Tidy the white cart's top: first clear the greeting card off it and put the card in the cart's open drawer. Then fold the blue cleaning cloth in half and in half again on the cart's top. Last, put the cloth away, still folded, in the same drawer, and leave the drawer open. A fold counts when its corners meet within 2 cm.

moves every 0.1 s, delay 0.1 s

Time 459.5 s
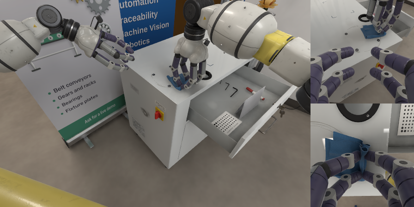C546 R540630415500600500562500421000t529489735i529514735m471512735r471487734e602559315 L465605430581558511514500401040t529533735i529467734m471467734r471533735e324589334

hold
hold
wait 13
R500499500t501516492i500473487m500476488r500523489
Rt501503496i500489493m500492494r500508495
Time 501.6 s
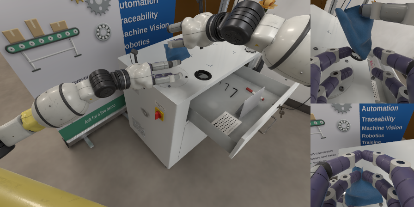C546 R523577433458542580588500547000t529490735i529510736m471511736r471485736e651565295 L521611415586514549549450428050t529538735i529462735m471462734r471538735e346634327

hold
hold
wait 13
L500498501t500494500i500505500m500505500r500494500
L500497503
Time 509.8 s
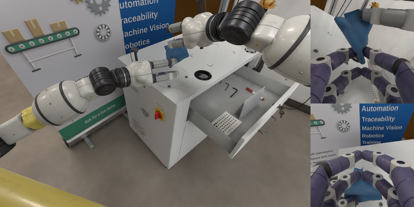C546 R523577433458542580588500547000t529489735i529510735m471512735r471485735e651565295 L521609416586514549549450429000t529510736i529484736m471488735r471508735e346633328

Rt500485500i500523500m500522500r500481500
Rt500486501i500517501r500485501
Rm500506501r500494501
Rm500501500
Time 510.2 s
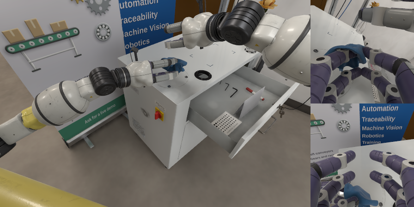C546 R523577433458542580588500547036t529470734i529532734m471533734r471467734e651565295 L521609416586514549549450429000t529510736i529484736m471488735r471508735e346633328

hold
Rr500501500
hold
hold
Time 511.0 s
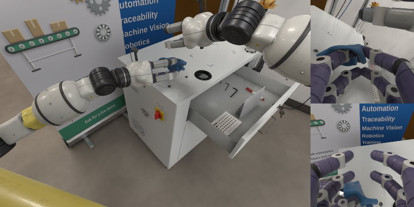C546 R524577432458542580588500547040t529467734i529533734m471533734r471467735e651565295 L521609416586514549549450429000t529510736i529484736m471488735r471508735e346633328

R507487487500499500500
R510484485500498500500 L499498502500500501500
R514484484500497501500 L497496504501501503500
R518488487501494502500 L495490508501504505500
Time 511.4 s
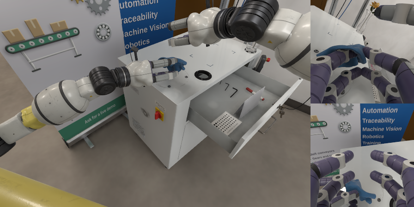C546 R527571427456542580588500548040t529467734i529533734m471533734r471467735e655563292 L521609417586515549550451428000t529510736i529484736m471488735r471508735e346632328

R521494491502491503500 L492485512501506507500
R524500495502488504500 L489482516501507510500e485446523
R524504497503487504500 L487480518501508512500e489447522
R523505499504486505500 L486478518501508512500e494451520
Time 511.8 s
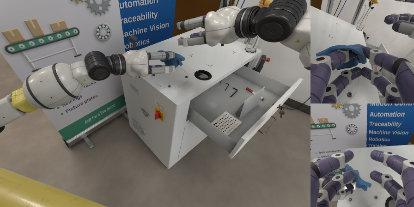C546 R535568422445537574581501559040t529467734i529533734m471533734r471467735e666563283 L517603422587523543549458423000t530510736i529484736m471488735r471508735e341616336

R524506501503486505500 L486477519501509512500
R525505502504487505500 L487477518501509512500
R521506502504488505500e500548494 L489475518501509513500
R517509503503488505500 L490473517501510514500
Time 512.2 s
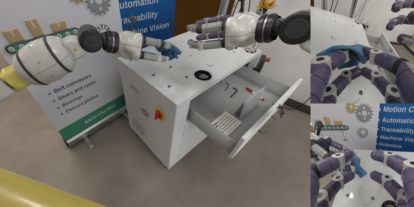C546 R545570422429530564567502574040t529467734i529533734m471533734r471467735e672571276 L511594429587537533545469416000t530510736i529484736m471488735r471508735e340599344

R511511505503490505500 L492472515501510515500
R506509505503492504500 L494471512502510515500
R501510504502493503500 L496470510503510516500
R500511505502494503500 L497473510502509516500
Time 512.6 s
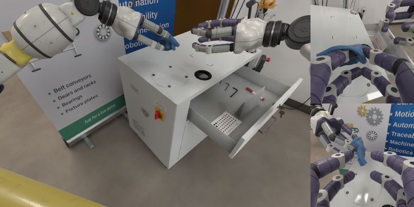C546 R548574422419524553555502583040t529467734i529533734m471533734r471467735e668588277 L508583434582554520536480409000t530510736i529484736m471488735r471508735e350586353

R499512505502495503500 L498472510502509516500
R499511505502495503500 L498472509502509516500
R499510505502495502500 L498473508502509516500
R498511505502495502500 L498472509503509516500
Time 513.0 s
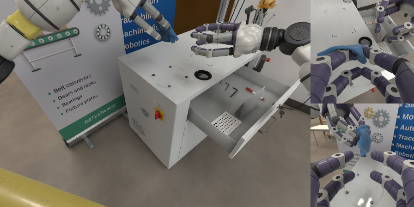C546 R548578424413519546547501588040t529467734i529533734m471533734r471467735e662597280 L506572438571569511525489404000t530510736i529484736m471488735r471508735e364570361

R498511505502495502500 L498472509503509516500
R499510505501495502500 L498474508503509516500
R499509504501496502500 L498476507503508515500
R499507503501497502500 L499481506503505512500
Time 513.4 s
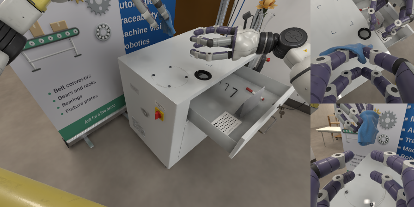C546 R547582426409515539539500592040t529467734i529533734m471533734r471467735e656602284 L504560440557582503510496401000t530510736i529484736m471488735r471508735e382552366

R499505502501498501500 L500487504502503509500
R499503502500499500500 L499492503502502507500
L500497502
R500500500500500500500
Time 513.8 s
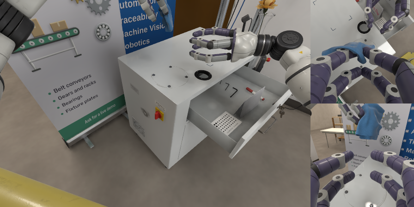C546 R547584426408514536536500593040t529467734i529533734m471533734r471467735e652604286 L503555442547588501504499400000t530510736i529484736m471488735r471508735e393541367

hold
hold
hold
hold
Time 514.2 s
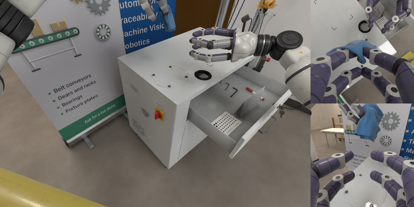C546 R547584426408514536536500593040t529467734i529533734m471533734r471467735e652604286 L504555442547588502505500400000t530510736i529484736m471488735r471508735e393541367

hold
hold
hold
hold
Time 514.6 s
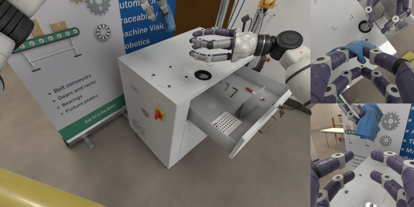C546 R547584426408514536536500593040t529467734i529533734m471533734r471467735e652604286 L504555442547588502505500400000t530510736i529484736m471488735r471508735e393541367

hold
hold
R497502502500502501500
R493504504500504502500
R486508507501508504500
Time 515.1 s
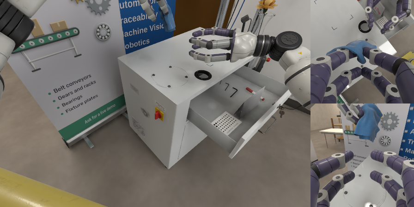C546 R546585427408513538538500593040t529467734i529533734m471533734r471467735e652605285 L503555442547588502505500400000t530510736i529484736m471488735r471508735e393541367

R482510510501511506500
R477512512501514508500e499524488
R474513513501516509500
R471512514502518509500
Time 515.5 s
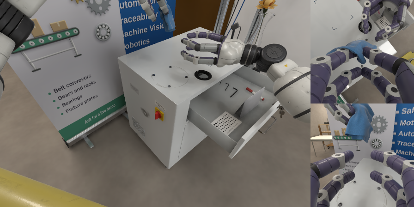C546 R538589433415505552552504585040t529467734i529533734m471533734r471467735e651612282 L503556442547588502505500400000t530510736i529484736m471488735r471508735e393541367

R472510513502517509500
R479506510501513508500
R487503506501509505500
R491501504501507503500 L500500500
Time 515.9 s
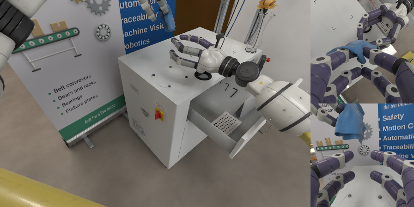C546 R528592439428495569568509572040t529467734i529533734m471533734r471467735e649617281 L504556442547588502505500400000t530510736i529484736m471488735r471508735e393541367

R489501504500506503500
R486499504500505503500
R487500505500505503500
R488502507500508504500
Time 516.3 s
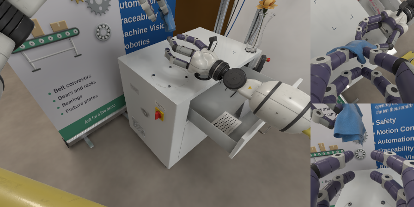C546 R523592441435490575574512566040t529467734i529533734m471533734r471467735e652606285 L503556442547588502505500400000t530510736i529484736m471488735r471508735e393541367

R487504510500510504500e491452522
R489505510499509502500
R491504506499505501500
R495499503499503500500
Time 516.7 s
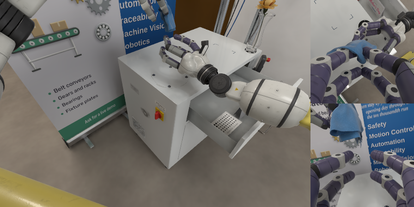C546 R519593445445485582581517557040t529467734i529533734m471533734r471467735e649590293 L503556442547588502505500400000t530510736i529484736m471488735r471508735e393541367

hold
hold
R499501500 L500500500
hold
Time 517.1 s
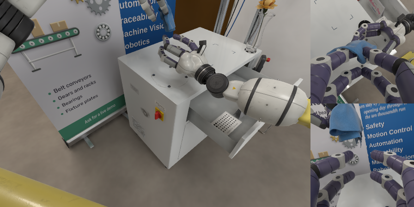C546 R518593445447486583582517555040t529467734i529533734m471533734r471467735e647588294 L503556442547588502505500400000t530510736i529484736m471488735r471508735e393541367

hold
hold
hold
L500500500
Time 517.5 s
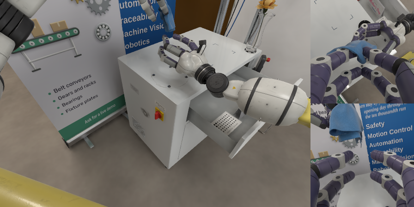C546 R518593445446486583582517555040t529467734i529533734m471533734r471467735e647587294 L503556442547588502505500400000t530510736i529484736m471488735r471508735e393541367

hold
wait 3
R498498503
R496495506
R494491509
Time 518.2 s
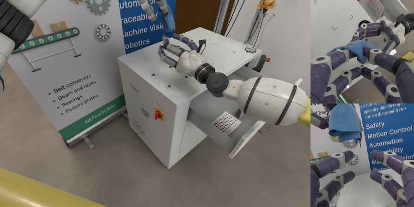C546 R518592446446486583581517555040t529467734i529533734m471533734r471467735e647587295 L503556442547588502505500400000t530510736i529484736m471488735r471508735e393541367

R495488509
R497488506
R499491503
R500495501
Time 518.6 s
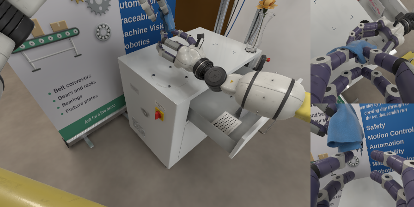C546 R516588449446486583581517555040t529467734i529533734m471533734r471467735e644585297 L503556442547588502505500400000t530510736i529484736m471488735r471508735e393541367

hold
hold
hold
hold
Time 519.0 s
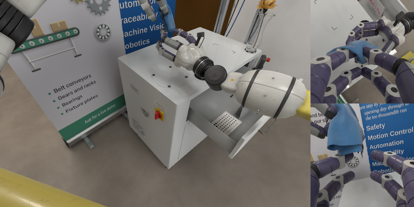C546 R516587450446486583582517555040t529467734i529533734m471533734r471467735e644583297 L503556442547588502505500400000t530510736i529484736m471488735r471508735e393541367

hold
hold
Rt500505500i500496500m500496500r500506500
hold
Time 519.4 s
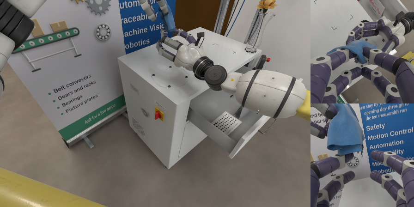C546 R516587450446486583582517555040t529467734i529533734m471533734r471468735e644583297 L503556442547588502505500400000t530510736i529484736m471488735r471508735e393541367

Rt500505500i500496500m500496500r500506500
Rt500505500i500496500m500496500r500506499
Rt500505500i500496500m500496500r500506499
Rt500505500i500496500m500496500r500505500
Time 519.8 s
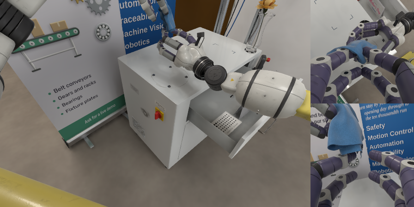C546 R516587450446486583582517555027t529475734i529528734m471528734r471476734e644583297 L503556442547588502505500400000t530510736i529484736m471488735r471508735e393541367

Rt500505500i500496500m500496500r500504500
Rt500505500i500496500m500496500r500504500
Rt500505500i500496500m500496500r500505500
Rt500505500i500496500m500496500r500504500
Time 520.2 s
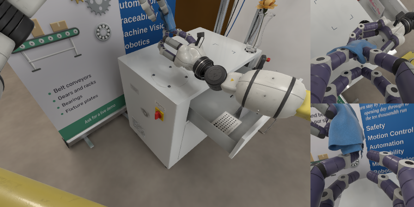C546 R516587450446486583582517555015t529482734i529523734m471523734r471481734e644583297 L503556442547588502505500400000t530510736i529484736m471488735r471508735e393541367

Rt500505500i500496500m500496500r500504500
Rt500505500i500496500m500496500r500505500
Rt500505500i500496500m500496500
Rt500505500i500496500m500496500r500505500
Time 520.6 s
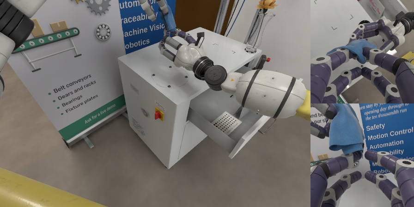C546 R516587450446486583582517555004t529488734i529518734m471518734r471487734e644583297 L503556442547588502505500400000t530510736i529484736m471488735r471508735e393541367

Rt500505500i500496500m500496500r500505500
Rt500505500i500495500m500496500r500505500
Rm500496500r500505500
Rt500502499i500498499m500495500
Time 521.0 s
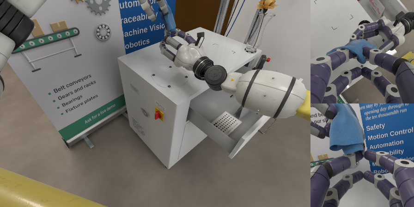C546 R516587450446486583582517555000t529491736i529516736m471514735r471491735e644583297 L503556442547588502505500400000t530510736i529484736m471488735r471508735e393541367

Rm500494500
Rm500493499
Rm500492499
Rt500505498i500494498m500493497r500508497
Rt500510496i500486495m500485493r500516493
Rt500515493i500479491m500478489r500523489
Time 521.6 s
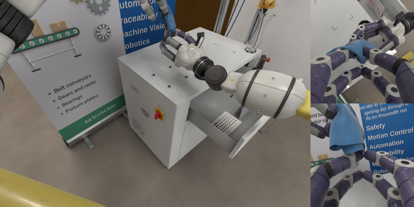C546 R516587449446486583582517555000t529492735i529517735m471511736r471491736e644583297 L503556442547588502505500400000t530510736i529484736m471488735r471508735e393541367

Rt500516493i500477490m500477489r500525488
Rr500524488
hold
hold
Rt500516492
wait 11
R502498499499500499500
R505497498
R509494497497499497500 L499500500500500499500
R513493495495498495500 L499501499
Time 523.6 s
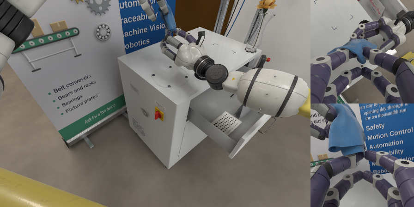C546 R517586449447487584582517555000t529492735i529517735m471511736r471492736e645581297 L503556442547588502505500400000t530510736i529484736m471488735r471508735e393541367

R518487495494498493500 L499502499500500499500
R520486493493498492500 L500501498
R522485493492498491500 L499502498500500499500
R522486493491498491500 L498502498
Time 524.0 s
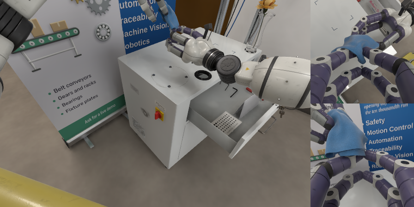C546 R523582447444497583582514556000t529492735i529517735m471511736r471492736e652563294 L503556442548588503505500400000t530510736i529484736m471488735r471508735e392542367

R521486493491498491500 L498502499500500498500
R520485493491498491500 L499502499
R516484492490498490500 L499503498499501498500
R514480491490499490500 L498503497499501498500
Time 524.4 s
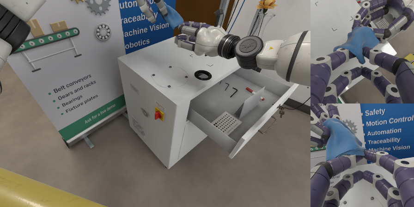C546 R532577443442513581582511557000t529492735i529517735m471511736r471492736e656538289 L503557441550587503505501400000t530510736i529484736m471488735r471508735e389544367

R508477490490499490500 L496504496500500497500
R503475489489499489500 L497504496500500497500
R498473488489499488500 L497505495500500496500
R496471488489499488500 L496506495500500496500
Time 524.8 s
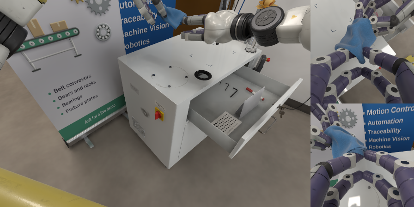C546 R536569438443530576581508558000t529492735i529516735m471511736r471492736e649508282 L502558439553585503505500400000t530510736i529484736m471488735r471508735e385547367

R495470487488499487500e444427478 L496506495500501496500
R495469486488499487500e440434478 L496506495499501495500
R495469486489499487500e441444479 L496506495499500495500
R494469486489498487500e443454482 L495506494500500495500
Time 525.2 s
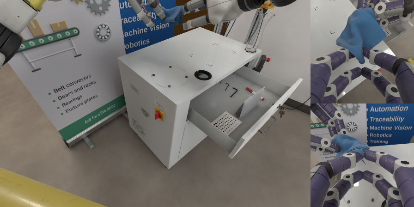C546 R535558432447550569580505559000t529492735i529516735m471511736r471492736e631481274 L501561437558581503505500400000t530510736i529484736m471488735r471508735e378553366

R494472487490499488500e452467488 L496505495500500496500
R494476490491499490500e465480493 L497505496500501496500
R496484493493499492500e477490498 L498504498
R498490497496500495500e488496500 L499504499499500498500
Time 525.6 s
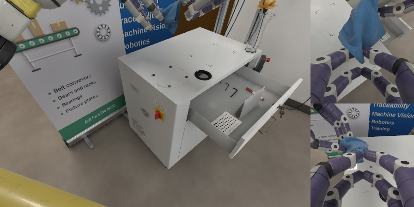C546 R534547426454566559579501561000t529492735i529516735m471511736r471492736e614468268 L499562435563578504505501400000t530510736i529484736m471488735r471508735e372558364

R498495498498500497500 L500501499499500499500
R499498499500500499500
hold
L500501500
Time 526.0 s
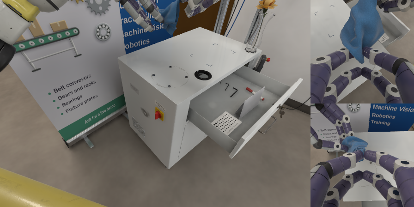C546 R533544424457571556579500561000t529492735i529516735m471511736r471492736e611467268 L499563435564576503505500400000t530510736i529484736m471488735r471508735e371559364

hold
hold
hold
hold
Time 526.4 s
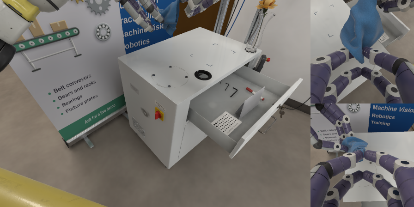C546 R533544424457571556579500561000t529492735i529516735m471511736r471492736e611467268 L499563435564577503505500400000t530510736i529484736m471488735r471508735e371559364

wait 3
Lt500484492i500524489m500521490r500479489
Lt500497495i500511493m500508494r500493494
Lt500515498i500492497m500488498r500515498
Lt500521500i500480500m500477500r500526500
Lt500524502i500477502m500478502r500525502
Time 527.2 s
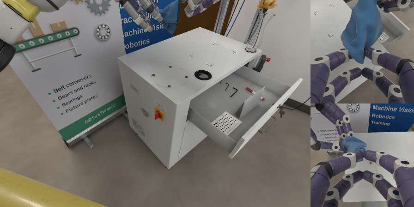C546 R533544424457571556579500561000t530492735i529516735m471511736r471492736e611467268 L499563435564577503505500400010t530519733i529483732m471484733r471514733e371559364

R500500500 Lt500512500i500486501r500515501
Lt500504500i500496500
hold
hold
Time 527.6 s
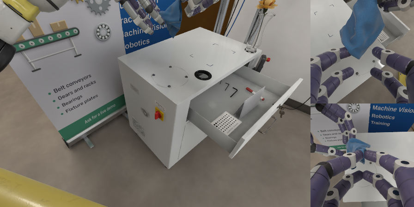C546 R533544424457571556579500561000t530492735i529516735m471511736r471492736e611467268 L499563435564577503505500400046t530536734i529464734m471465735r471535734e371559364

hold
hold
hold
L499500500
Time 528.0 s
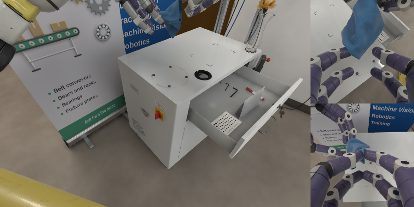C546 R533544424457571556579500561000t530492735i529516735m471511736r471492736e611467268 L499563435564577503505500400045t530536735i529465734m471465735r471535734e371559364

L496501500
L491501500
L484502499
L479503498500500499500
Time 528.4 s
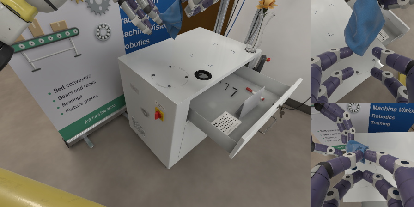C546 R533544424457571556579500561000t530492735i529516735m471511736r471492736e611467268 L496564435564577503505500400045t530536735i529465734m471465735r471535734e369560363

L478505496501499497500
L480508494501499494500
L485512492501498490500
L490517491501497487500
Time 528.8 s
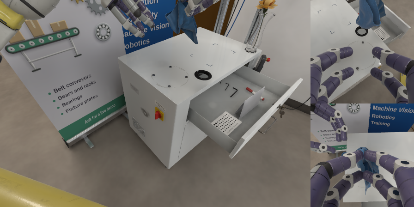C546 R533544424457570556579500561000t530492735i529516735m471511736r471492736e611467268 L488566433569573506507501400045t530536735i529465734m471465735r471535734e359564359

L494519489502497484500e458534474
L496520487502497482500
L497520486502497481500
L498521486502497481500
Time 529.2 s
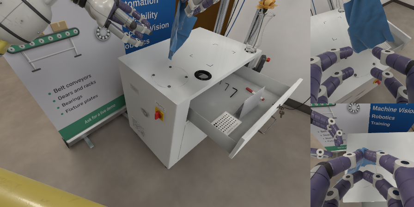C546 R533544424456570556579500561000t530492735i529516735m471511736r471492736e611467268 L486573428582556513513503401045t530536735i529465734m471465735r471535734e341578349

L498521487503497481500
L498520487503497481500e467527464
L498519488502496482500
L498518489502496483500
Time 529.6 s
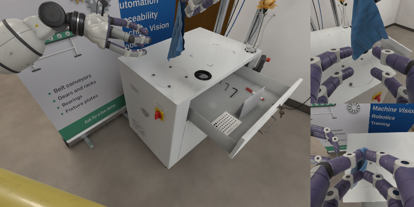C546 R533544424456570556579500561000t530492735i529516735m471511736r471492736e611467268 L486581423593532520520503402045t530536735i529465734m471465735r471535734e326591335

L499517490502498485500
L499516491502498487500
L500513494501498490500
L500508496501499493500
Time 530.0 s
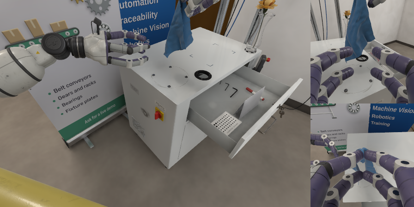C546 R533544424457570556579500561000t530492735i529516735m471511736r471492736e611467268 L485587419596513525525501403045t530536735i529465734m471465735r471535734e319602323

hold
hold
hold
hold
